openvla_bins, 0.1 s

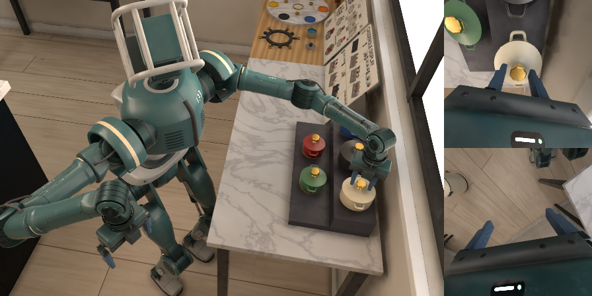R -230 243 971, -1 66 75, 63 -58 52, 110. L 456 116 1275, -1 66 75, 91 31 -26, 46. Base. Camera 1216, 1 -66 -75

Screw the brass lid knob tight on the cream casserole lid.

128 128 128 128 128 128 255 128 128 128 128 102 98 106 128 128 128
